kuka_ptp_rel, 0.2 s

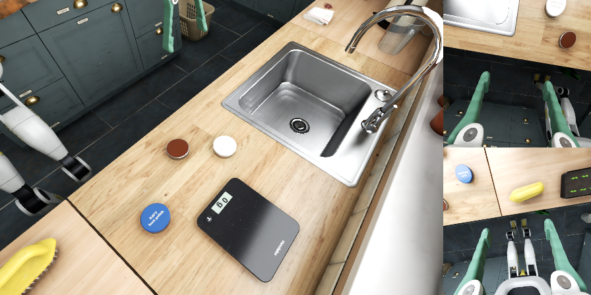R joints 167 3 -124 101 -50 43 -172, 510 -50 1164, 0 0 -100, 0 -100 0, 124. L joints 8 126 17 108 -73 30 124, 463 539 1134, 0 0 -100, 0 -100 0, 124. Torso joints 455. Camera 896 118 1500, -29 45 -84, 78 62 6

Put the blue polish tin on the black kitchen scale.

L: GRIP(121.0)
